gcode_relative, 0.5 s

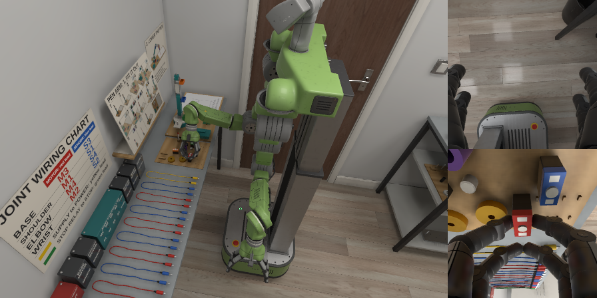R 455 -46 31, 0 47 -88, -100 1 0, 15, tips 18 -15 147, 18 16 147, -18 8 143, -18 -7 143. L 88 490 22, 3 34 -94, 100 -9 0, 126, tips 18 74 147, 18 -74 147, -18 -74 147, -18 74 147. Base. Camera 157 902 1082, 8 -70 -71, -99 -16 4

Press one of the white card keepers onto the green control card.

T1 G91 G1 X0.0 Y0.0 Z0.0 A0.0 B0.0 C0.0 S18.3
T1 M100 (thumb) 0.0 -9.7 2.7
T1 M100 (index) 0.0 11.6 3.6
T1 M100 (middle) 0.0 3.0 0.8
T1 M100 (ring) 0.0 -2.6 0.5
